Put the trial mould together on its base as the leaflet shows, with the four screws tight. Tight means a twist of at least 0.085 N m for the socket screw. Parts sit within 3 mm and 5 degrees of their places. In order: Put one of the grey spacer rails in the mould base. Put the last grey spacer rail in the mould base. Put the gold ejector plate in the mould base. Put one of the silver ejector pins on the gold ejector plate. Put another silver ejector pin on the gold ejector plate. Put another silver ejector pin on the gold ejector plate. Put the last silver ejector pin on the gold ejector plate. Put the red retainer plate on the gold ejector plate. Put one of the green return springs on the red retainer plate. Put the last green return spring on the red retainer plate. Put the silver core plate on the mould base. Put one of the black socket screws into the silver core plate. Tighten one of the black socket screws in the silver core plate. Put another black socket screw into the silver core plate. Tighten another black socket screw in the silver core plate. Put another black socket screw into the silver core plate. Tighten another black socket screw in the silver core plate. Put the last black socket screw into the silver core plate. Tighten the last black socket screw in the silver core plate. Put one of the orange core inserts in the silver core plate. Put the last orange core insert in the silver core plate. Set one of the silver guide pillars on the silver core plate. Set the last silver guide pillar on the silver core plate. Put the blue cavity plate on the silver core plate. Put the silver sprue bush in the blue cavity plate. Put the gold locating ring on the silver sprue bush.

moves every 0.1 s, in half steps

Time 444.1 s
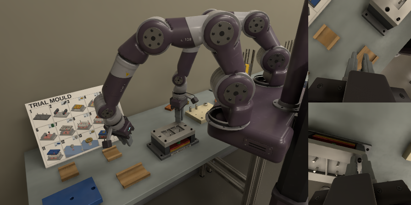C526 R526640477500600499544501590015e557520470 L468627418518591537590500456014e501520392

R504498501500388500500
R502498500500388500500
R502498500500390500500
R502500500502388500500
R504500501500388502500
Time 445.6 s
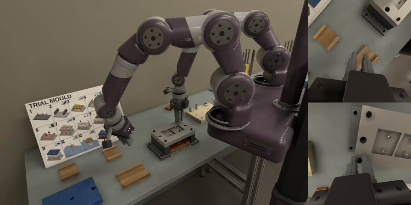C526 R526640477500600500444500417015e557520470 L468627418518591537590500456014e501520392

R504498501
hold
hold
R502498500500500500494
hold
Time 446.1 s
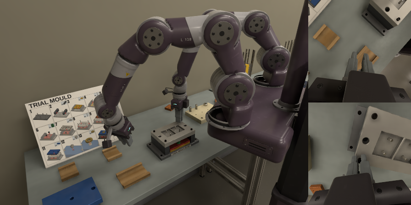C526 R526640477500600500448500414009e557520470 L468627418518591537590500456014e501520392

hold
R502498500500500500497
hold
hold
R502498500500524500500
R502500500500568500500
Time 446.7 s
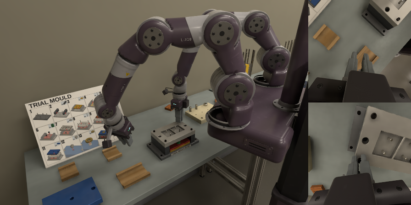C526 R526640477500600499443500418009e557520470 L468627418518591537590500456014e501520392

R502500500500600500500
R502498500502612500500
R502498500500612500500
R502498500500612500500
R502498500500612500500
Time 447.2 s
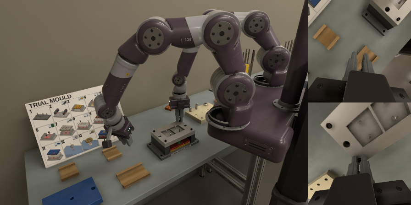C526 R526640477500600499400500500009e557520470 L468627418518591537590500456014e501520392

R502498500500614500500
R502498500500612500500
R502498500500610500500
R502498500500610500500
R502498500500612500500
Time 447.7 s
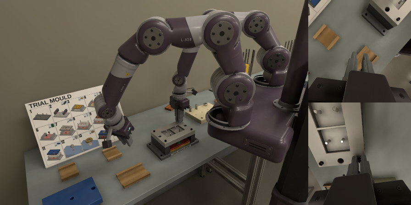C526 R526640477500600500448500586009e557520470 L468627418518591537590500456014e501520392

R502498500500612500500
R502498500500612500500
R502498500500612500500
R502498500500612500500
R502498500500610500500
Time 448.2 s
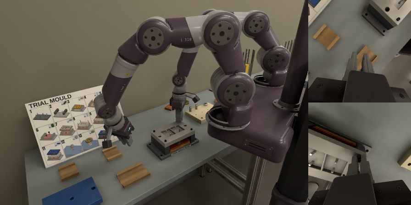C526 R526640477500600500546500589009e557520469 L468627418518591537590500456014e501520392

R502498500500612502500
R502498500500612502500
R502498500500612500500
R502498500500610500500
R502498500500612500500
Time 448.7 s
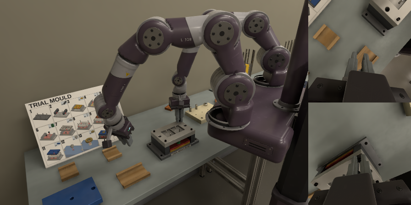C526 R526640477500600500600500507009e557520470 L468627418518591537590500456014e501520392

R502498500500612500500
R504498501500612500500
R504498501500612502500
R504498501500612500500
R504498501500612500500
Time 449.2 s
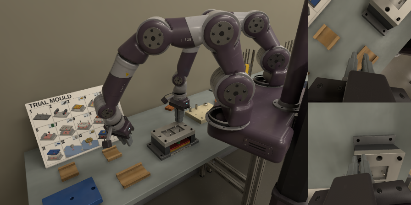C526 R526640477500600499558499419009e557520470 L468627418518591537590500456014e501520392

R504498501500610500500
R504498501500586500506
R504498501500544500500
hold
hold
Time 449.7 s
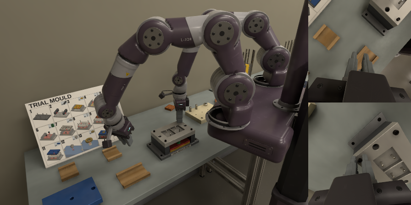C526 R526640477500600499502499400015e557520470 L468627418518591537590500456014e501520392

R502498500502474500500
R502498500502432500500
R502498498500400500500
R502498498500390500500
R502498500500390500500
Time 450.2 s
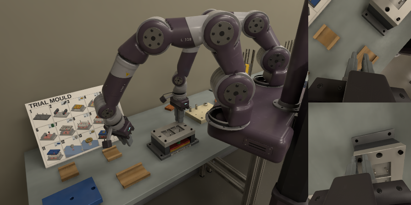C526 R526640477500600500560500420015e557520470 L468627418518591537590500456014e501520392

R504500501500388500500
R504500503500388500500
R504500501500388500500
R502498500500388500500
R502498500500388500500
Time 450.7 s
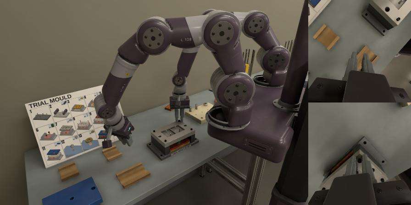C526 R526640477500600500600500510015e557520470 L468627418518591537590500456014e501520392

R502498500498390500500
R502498500498388500500
R502498500500388500500
R502498500500388502500
R502498498500388502500
